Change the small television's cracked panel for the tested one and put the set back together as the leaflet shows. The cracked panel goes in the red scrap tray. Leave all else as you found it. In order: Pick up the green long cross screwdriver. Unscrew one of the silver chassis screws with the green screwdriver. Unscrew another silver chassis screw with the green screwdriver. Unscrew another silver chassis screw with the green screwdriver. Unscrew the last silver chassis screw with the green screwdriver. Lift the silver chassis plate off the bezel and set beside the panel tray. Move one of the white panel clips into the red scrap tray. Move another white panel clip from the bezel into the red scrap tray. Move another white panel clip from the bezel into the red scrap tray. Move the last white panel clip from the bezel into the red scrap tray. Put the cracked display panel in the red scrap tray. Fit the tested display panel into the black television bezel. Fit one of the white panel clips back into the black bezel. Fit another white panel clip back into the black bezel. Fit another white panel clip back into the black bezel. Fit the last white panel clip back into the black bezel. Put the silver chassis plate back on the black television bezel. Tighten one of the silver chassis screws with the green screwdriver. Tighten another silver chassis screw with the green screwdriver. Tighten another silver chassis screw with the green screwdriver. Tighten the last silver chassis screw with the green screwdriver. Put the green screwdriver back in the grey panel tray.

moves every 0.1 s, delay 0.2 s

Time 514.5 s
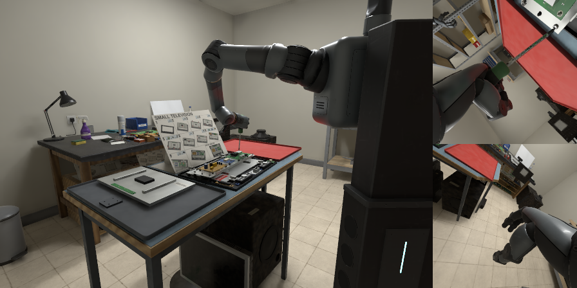C512 R744543536499600500447499585063t516507623i527586625m506586625r484586621e740465437 L532542588501515599402480504000t523465595i524459568m506460566r487462560e499464483

L509501497500519500500
L509500497500519500500
L508500497500518500500
L508499496500517500500
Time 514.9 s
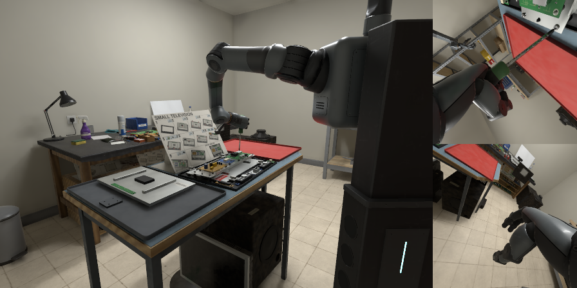C512 R744543536499600500447499585063t516507623i527586625m506586625r484586621e740465437 L537543587530516594408480532000t523465595i524459568m506460566r487462560e504465489

L505499497500511500500
hold
hold
hold
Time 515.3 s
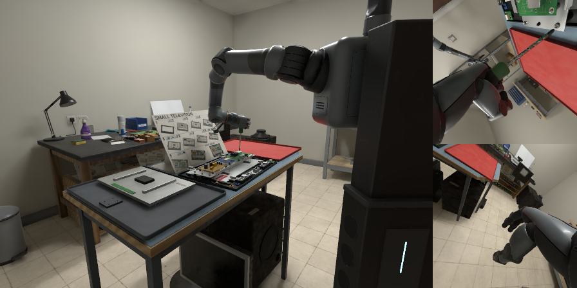C512 R744543536499600500447499585063t516507623i527586625m506586625r484586621e740465437 L541542585551516585418480553000t523465595i524459568m506460566r487462560e508468494

hold
L500501500
L499502500499500500500
L499503500499500499500
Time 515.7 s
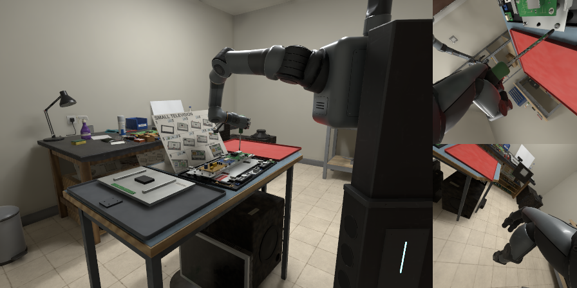C512 R744543536499600500447499585063t516507623i527586625m506586625r484586621e740465437 L541542585551516585418480553000t523465595i524459568m506460566r487462560e508468495

L499503500
L500503500
L500503500
hold
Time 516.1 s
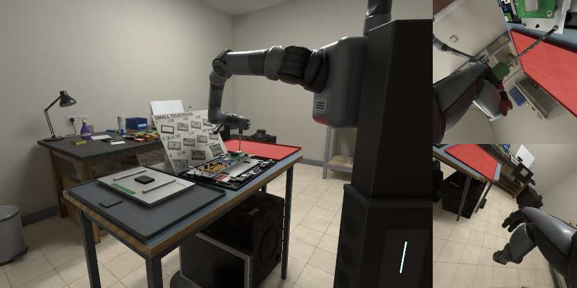C512 R744543536499600500447499585063t516507623i527586625m506586625r484586621e740465437 L541544585551516585418481553000t523465595i524459568m506460566r487462560e508470495

L500503499
hold
hold
hold
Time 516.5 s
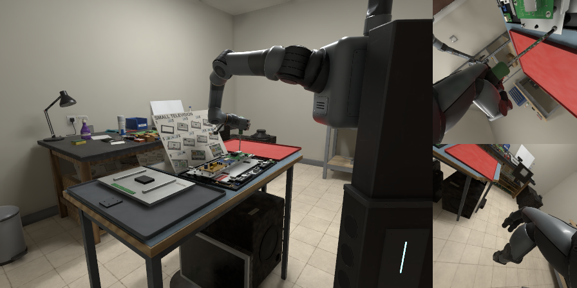C512 R744543535499600500447499585063t516507623i527586625m506586625r484586621e740465437 L541545585551516584418481553000t523465595i524459568m506460566r487462560e509470495

hold
L497501502500492500500
L494502504500484500500
L491503504500481500500
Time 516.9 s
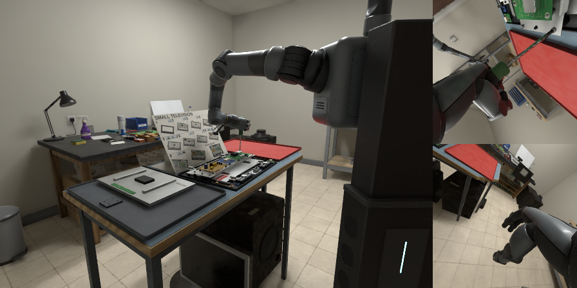C512 R744543536499600500447499585063t516507623i527586625m506586625r484586621e740465437 L541545585551516585418481553000t523465595i524459568m506460566r487462560e509470495

L490503504500481500500
L490503503500481500500
L490502502500480500500
L490502501501480500500
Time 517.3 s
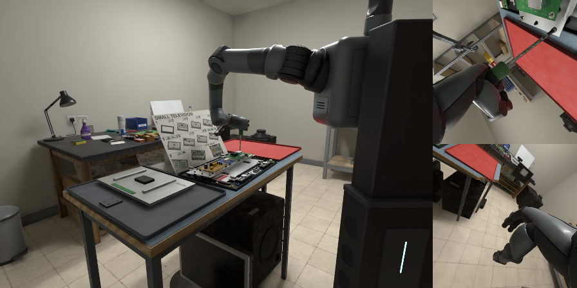C512 R744543535499600500447499585063t516507623i527586625m506586625r484586621e740465437 L537545588527516595407481530000t523465595i524459568m506460566r487462560e504467490

L490502501501481500500
L489503500500481500500
L489503500501481500500
L489502499501481500500
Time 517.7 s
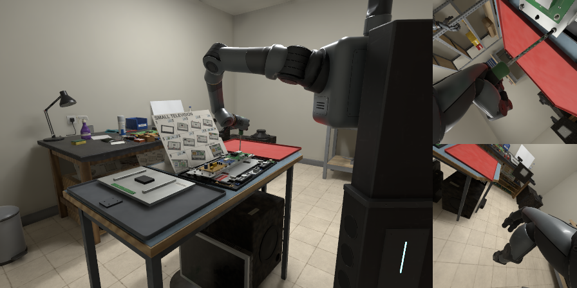C512 R744543535499600500447499585063t516507623i527586625m506586625r484586621e740465437 L532545589499516599402481502000t523465595i524459568m506460566r487462560e499466483

L490502498501481500500
L491502498501481500500
L490502497501480500500e498509498
L491502497501480500500
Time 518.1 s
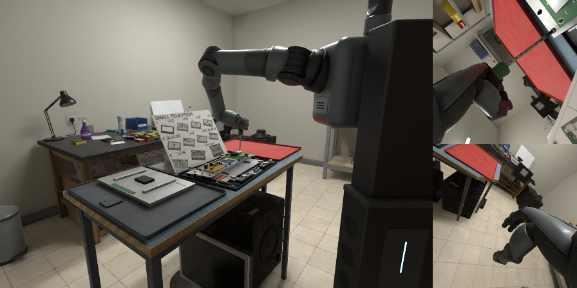C512 R744543535499600500447499585063t516507623i527586625m506586625r484586621e740465437 L526545588471517594405481474000t523465595i524459568m506460566r487462560e495471477

L491501496501480501500
L491502495500480501500
L492502494500480501500
L492502493501480501500
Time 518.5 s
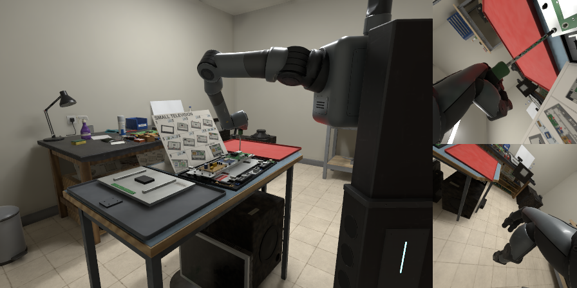C512 R744543536499600500447499585063t516507623i527586625m506586625r484586621e740465438 L521545586445517582417482448000t523465595i524459568m506460566r487462560e495473477

L492503493501480501500
L493503492500480501500
L494503492500480501500e510505515
L494502492500480501500
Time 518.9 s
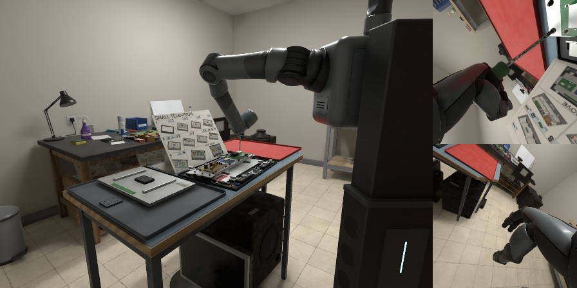C512 R744543535499600500447499585063t516507623i527586625m506586625r484586621e740465438 L517545583424516563435482426000t523465595i524459568m506460566r487462560e496476481

L495502492500480501500
L496502492500480501500
L496502492500480501500
L496502491500480501500
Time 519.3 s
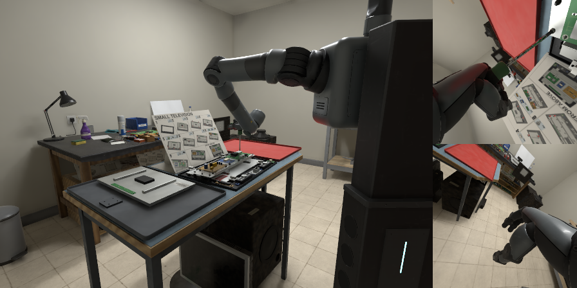C512 R744543536499600500447499585063t516507623i527586625m506586625r484586621e740466437 L514545579409517538459482410000t523465595i524459568m506460566r487462560e500478487

L497503491499480501500
L498502491499480501500
L498502491500480501500e516508515
L499502490500481501500m500500497r500501499
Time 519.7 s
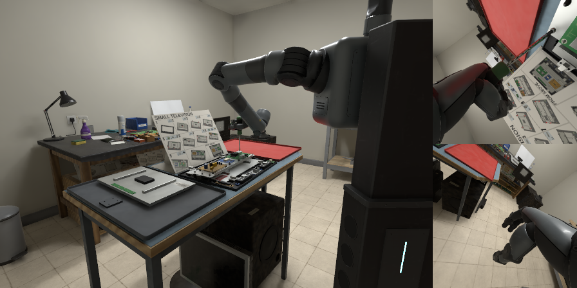C512 R744543535499600500447499585063t516507623i527586625m506586625r484586621e740466437 L513545574402517510487482403000t523465595i524459568m506460566r487462560e505482492

L501502490499481502500m500500496r500502499
L501502490499480501500m500499495r500502498
L502502490500480501500m500499494
L503502491500480501500r500500498
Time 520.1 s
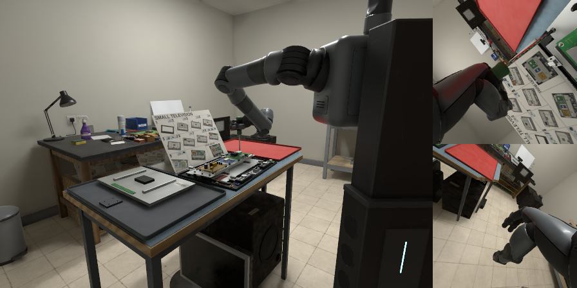C512 R744543535499600500447499585063t516507623i527586625m506586625r484586621e740464438 L512545569403517482515481403000t523465595i524460569m506460566r487463560e511486498

L503502492499480501500r500499498
L504502492499481501500e521500515
L505503492499481501500e527484520
L505503492499480501500e531480521
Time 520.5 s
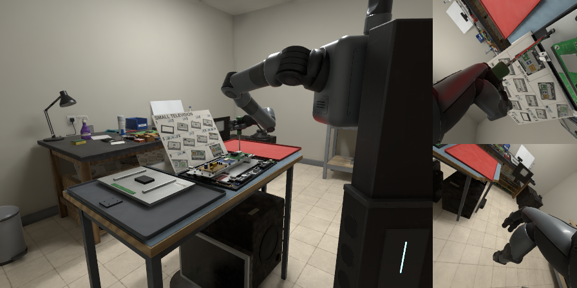C512 R744543535499600500447499585063t516507623i527586625m506586625r484586621e740464438 L514545564413517454543481412000t523465595i524460568m506461566r487464559e517491502

L505504492499480501500e532484518
L505504493499480501500e532490515
L505503494499481501500e532495514
L506503494498481501500e533499511
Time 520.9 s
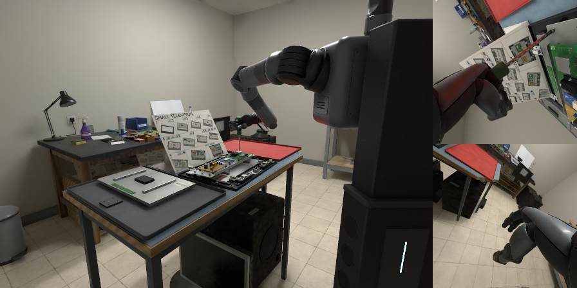C512 R744543535499600500447499585063t516507623i527586625m506586625r484586621e740465438 L517545559430517431566481428000t523465595i524460568m506461565r487464559e529483509

L507503494498481501500m500498499r500498500e535503511
L508503495498481501500m500496498r500497500e537507508
L508503496498482501500r500496500e536512505
Re500502499 L506502498499489501500e525512503
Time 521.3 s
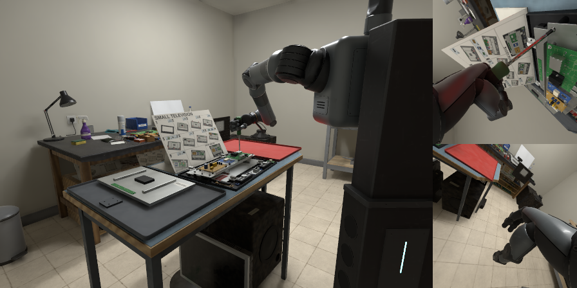C512 R744543535499600500447499585063t516507623i527586625m506586625r484586621e740465438 L520545556452517414584481450000t523465595i524460568m506461566r487463560e542481514

Lm500497496r500497498
L500502500498499501500m500498495r500497497
L500503500
Lm500500497r500501498
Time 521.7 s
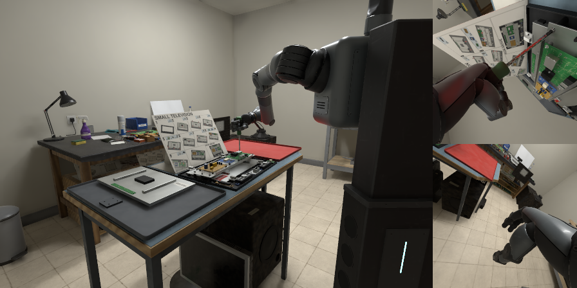C512 R744543536499600500447499585063t516507623i527586625m506586625r484586621e740465437 L523545554468517407592482465000t523465595i524459569m506459567r487462560e551483516

Lm500500495r500501497
L500502500m500500494
L499497501498502500500m500499493r500500497
L498492501499505500500r500498497
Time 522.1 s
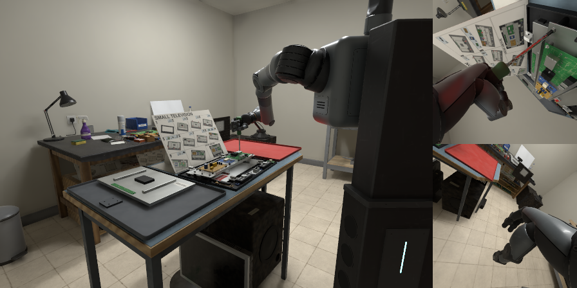C512 R744543535499600500447499585063t516507623i527586625m506586625r484586621e740465437 L523545554468517407592482465000t523465595i524460569m506460566r487463560e551484516

L495491502499511500500r500497497
L493493503500516500500
L493496504500518500500
L494497505500519500500
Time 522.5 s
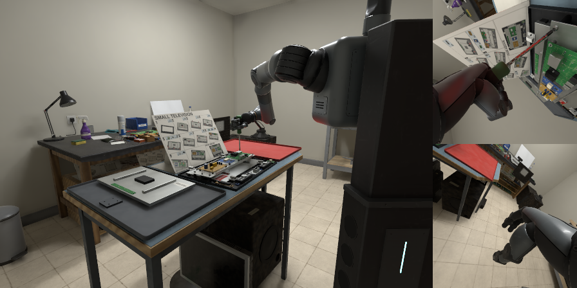C512 R744543536499600500447499585063t516507623i527586625m506586625r484586621e740465437 L522543555460516410588481457000t523465595i524460568m506461565r487463559e549478516

L494499506500519500500e495478497
L494500506500519500500e491482496
L494500506500519500500e481488494
L494499507501519500500e475494493
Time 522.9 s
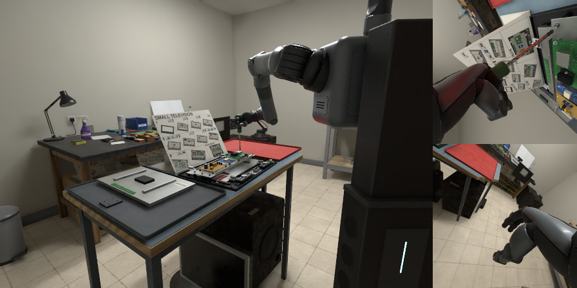C512 R744543536499600500447499585063t516507623i527586625m506586625r484586621e740465437 L518542558436516425573481434000t523465595i524460568m506461565r487463559e546468515

L495500508501518499500e474497492
L496501508500518499500e477497492
L497500509500519500500e478498491
L497500508500519500500e475501489
